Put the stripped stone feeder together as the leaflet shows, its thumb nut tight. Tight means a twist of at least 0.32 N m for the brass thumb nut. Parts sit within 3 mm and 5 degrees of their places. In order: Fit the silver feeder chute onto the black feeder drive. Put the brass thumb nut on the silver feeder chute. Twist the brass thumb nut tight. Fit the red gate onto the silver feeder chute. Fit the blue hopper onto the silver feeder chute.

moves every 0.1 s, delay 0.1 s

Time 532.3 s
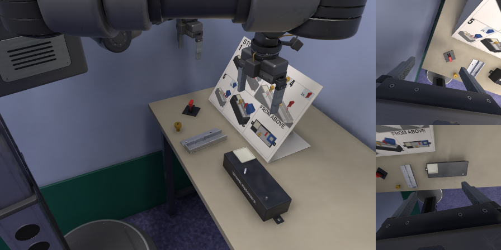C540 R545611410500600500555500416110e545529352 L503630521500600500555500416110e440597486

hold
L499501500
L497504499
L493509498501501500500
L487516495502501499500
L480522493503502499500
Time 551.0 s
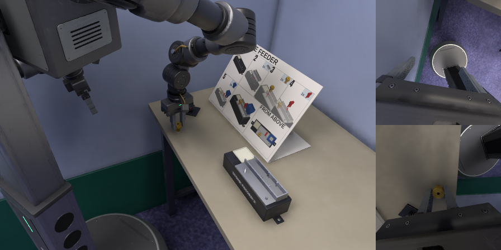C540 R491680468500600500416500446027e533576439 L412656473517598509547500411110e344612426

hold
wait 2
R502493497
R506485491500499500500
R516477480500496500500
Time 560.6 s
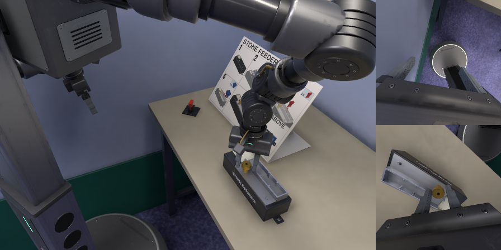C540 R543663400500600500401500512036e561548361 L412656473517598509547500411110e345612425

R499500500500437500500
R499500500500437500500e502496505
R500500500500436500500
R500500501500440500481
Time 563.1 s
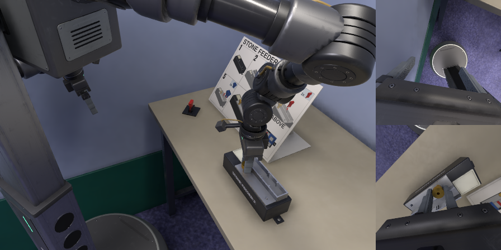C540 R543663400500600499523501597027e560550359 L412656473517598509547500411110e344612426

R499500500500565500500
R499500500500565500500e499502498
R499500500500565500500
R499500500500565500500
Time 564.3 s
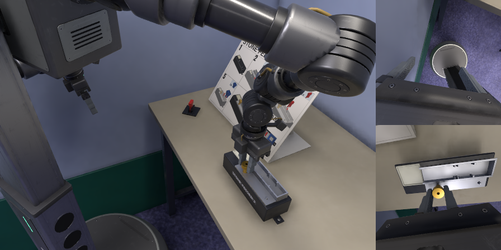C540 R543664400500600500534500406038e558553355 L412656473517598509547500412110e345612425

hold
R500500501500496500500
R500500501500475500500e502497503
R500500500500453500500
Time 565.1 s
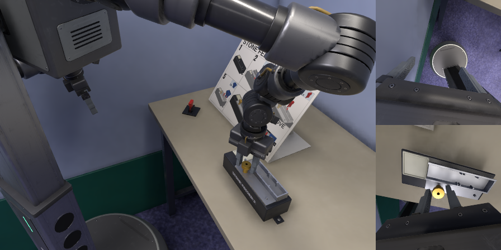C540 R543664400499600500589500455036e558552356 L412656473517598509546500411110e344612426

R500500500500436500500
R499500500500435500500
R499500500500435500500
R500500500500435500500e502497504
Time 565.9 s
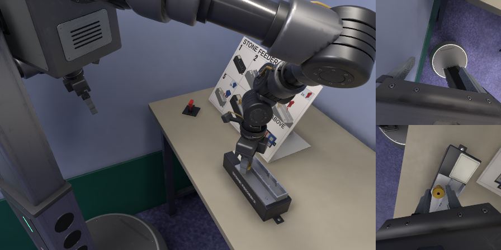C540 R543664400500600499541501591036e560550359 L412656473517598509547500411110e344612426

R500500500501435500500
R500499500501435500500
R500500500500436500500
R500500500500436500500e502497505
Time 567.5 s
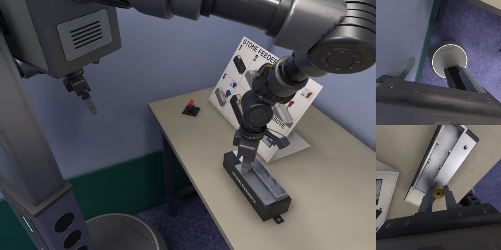C540 R543664400500600500463500407027e562546363 L412656473517598509547500411110e344612426

hold
hold
R500500500500524500500
R500500500500548500500
R500500500500563500500
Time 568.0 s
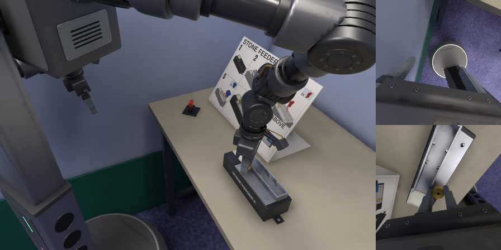C540 R543664400500600500447500415027e562546363 L412656473517598509547500411110e344612426

R500500500500564500500
R500500500500565500500
R500500500500565500500e499502497
R500500500500565500500
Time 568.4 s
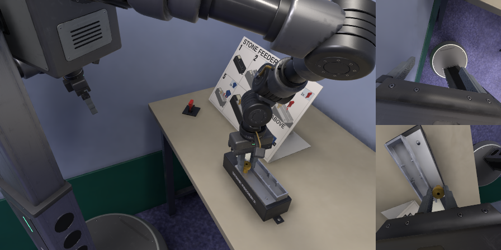C540 R543664400501600500400501497027e561548361 L412656473517598509547500411110e344612426

R500500500500564500500
R500500500500564500500e499502497
R500500500500565500500
R500500500500564500500
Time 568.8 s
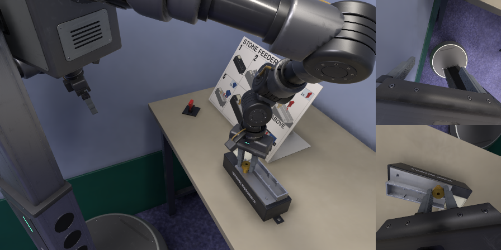C540 R543664400500600499433501574027e560549360 L412656473517598509547500411110e344612426

R500500500500564500500e499502499
R500500500500565500500
R500500500500565500500
R500500500500565500500
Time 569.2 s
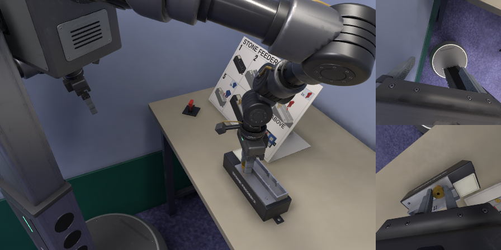C540 R543664400500600499514501599027e560550359 L412656473517598509547500411110e344612426

R500500500500564500500e499501498
R500500500500565500500
R500500500500564500500
R500500500500564500500
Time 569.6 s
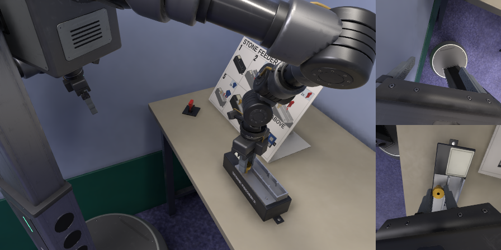C540 R543664400499600500584501554027e559551358 L412656473517598509547500412110e344612426

R500500500500564500500
R500500500500564500500e500500499
R500500500500565500500
R500500500500565500500
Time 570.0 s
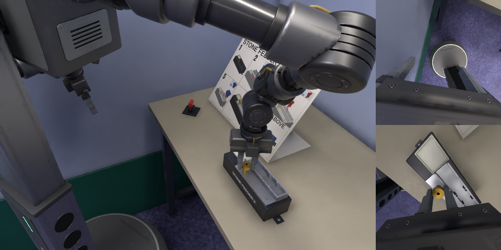C540 R543664400500600500596500471027e559551357 L412656473517598509546500411110e344612426

R500500500500564500500
R500500500500564500500
R500500500500561500515
R500500500500541500509
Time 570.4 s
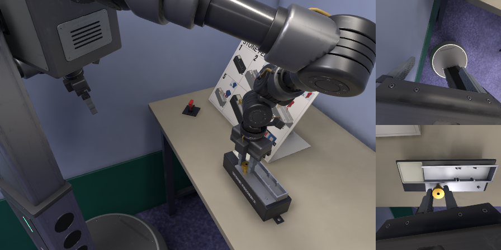C540 R543664400500600500541500409027e558553355 L412656473517598509547500411110e344612426

hold
hold
hold
R499500500
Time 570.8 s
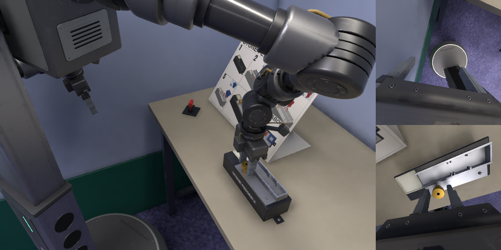C540 R543664400500600500526500403042e558553355 L412656473517598509547500411110e344612426

hold
hold
R500500500500496500500
R500500500500476500500e502497504
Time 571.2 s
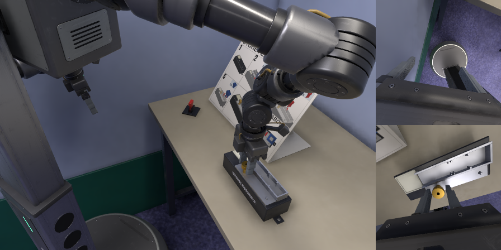C540 R543664400500600500527500404036e558553355 L412656473517598509547500411110e344612426

R500500500500454500500
R500499501500439500500
R500500500500436500500
R500500500500435500500
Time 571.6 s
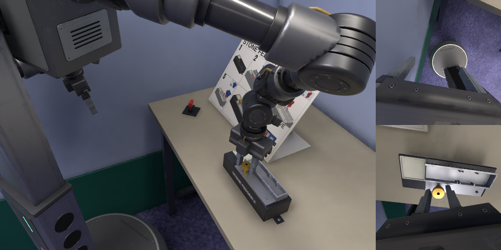C540 R543664400500600500577501436036e558552356 L412656473517598509547500411110e344612426

R500500500500435500500e502498506
R500499500500436500500
R500499500500436500500
R499500500500436500500
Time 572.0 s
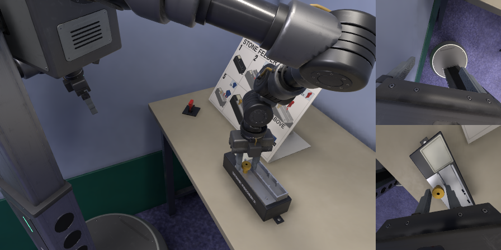C540 R543664400499600500596501529036e559551357 L412656473517598509547500411110e344612426

R499500500500436499500
R500500500500436499500e502497505
R500500500500435500500
R500500501500435500500
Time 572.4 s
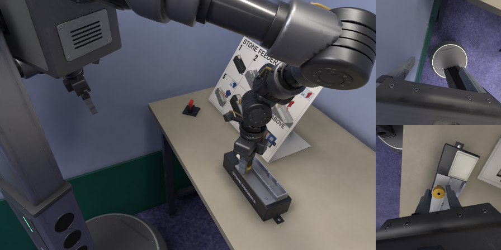C540 R543664400500600500540500591036e560550359 L412656473517598509547500412110e344612426

R500500500500436500500
R500500500500436500500
R500500500500436500500e502497503
R500500500500436500500
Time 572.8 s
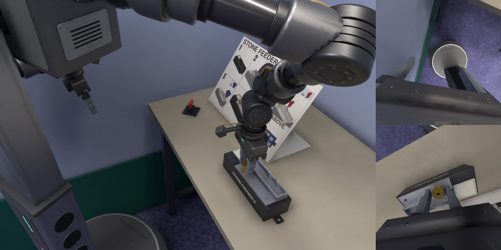C540 R543664400500600499456501590036e560550360 L412656473517598509546500411110e344612426

R500499500500436500500
R500500500500436500500e502496503
R500500500500435500500
R500500500500435500500
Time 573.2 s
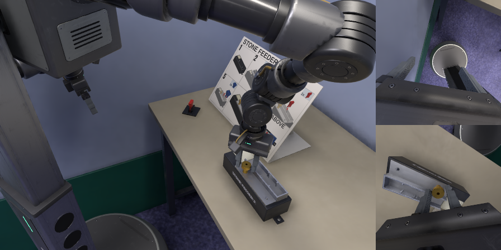C540 R543664400500600500403500525036e561549361 L412656473517598509547500411110e344612426

R500500500500436500500
R500500500500436500500e502496504
R500500500500436500500
R500499500500435500500
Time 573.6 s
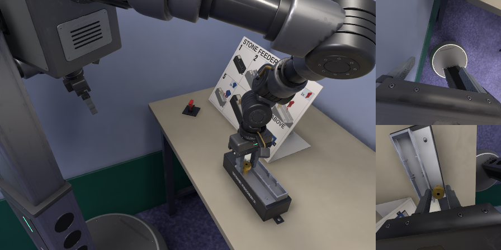C540 R543664400501600500419501442036e561547362 L412656473517598509547500411110e344612426

R499499500500440500481
R499500500500460500500
R500500500500482500500
hold
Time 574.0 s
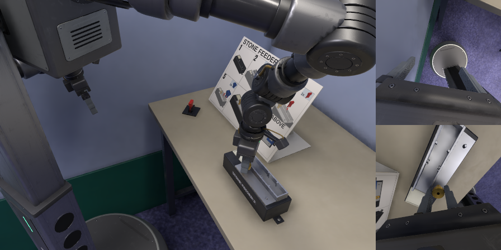C540 R543664400501600500463501407027e561547363 L412656473517598509547500411110e344612426

R500500500
hold
hold
R500500500500524501500e500500501
R500500500500548501500
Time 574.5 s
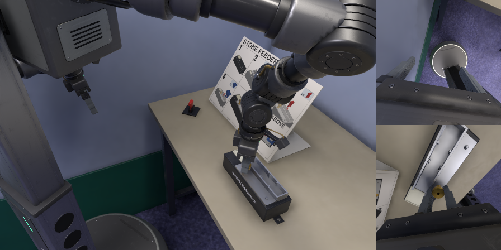C540 R543664400500600500455501411027e561547363 L412656473517598509547500411110e344612426

R500500500500563500500
R500500500500564500500
R500500500500565500500e499502498
R500500500500564500500
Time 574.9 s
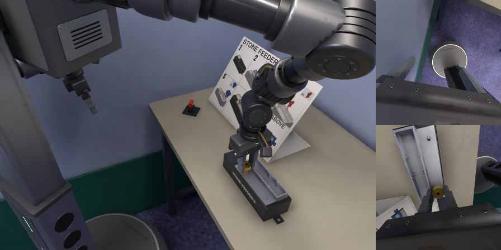C540 R543664400500600500406500465027e561548362 L412656473517598509547500411110e344612426

R500500500500564500500
R500500500500565500500
R500500500500565500500e499502498
R500500500500565500500
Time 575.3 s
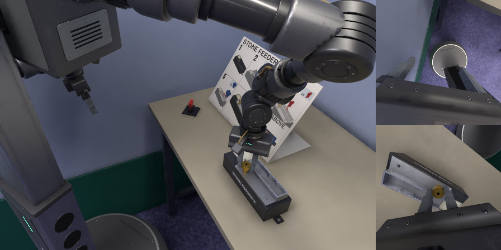C540 R543664400500600500413501548027e560549360 L412656473517598509547500411110e344612426

R500500500500565500500
R499500500500565500500
R499500500500565500500e499502498
R499500500500565500500
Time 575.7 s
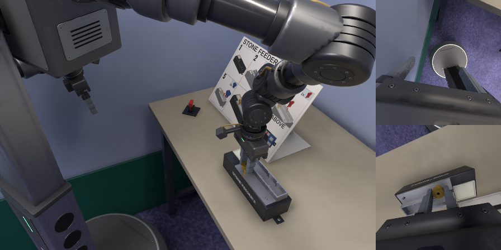C540 R543664400500600500481501598027e560550359 L412656473517598509547500411110e344612426

R499500500500564500500
R499500500500565500500
R499500500500565500500e499502498
R499500500500564500500
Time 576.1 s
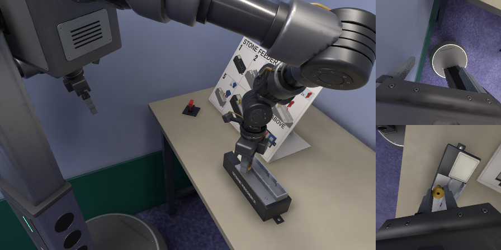C540 R543664400500600500571500570027e559551358 L412656473517598509547500411110e344612426

R499500500500564500500
R499500500500564500500
R500501500500565500500e499502499
R500501500500565500500
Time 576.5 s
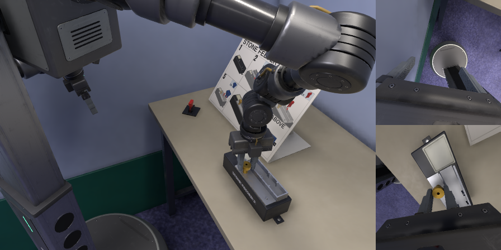C540 R543664400500600500600500492027e559552357 L412656473517598509547500411110e344612426

R500501501500565500500
R500501501500564500500
R500501500500564500500e499502499
R500501500500561500514
